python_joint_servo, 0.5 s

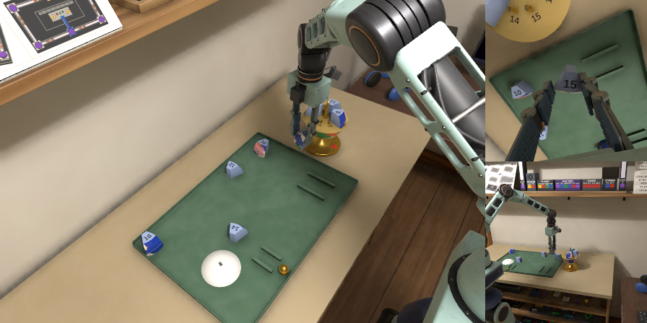R joints 1 50 -38 85 34 58 51, 541 -244 152, 0 0 -100, -99 17 0, 40. Torso joints 430. Base. Camera 198 425 791, 45 -53 -72, -78 -63 -3
arm.servo_j([0.019, 0.869, -0.669, 1.483, 0.596, 1.006, 0.897])
arm.gripper.move(0.040)
torso.move(0.430)
base.move(0.000, 0.000, 0.000)

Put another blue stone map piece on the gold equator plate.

arm.servo_j([0.270, 0.924, -0.568, 1.221, 0.492, 1.131, 0.277])
arm.gripper.move(0.030)
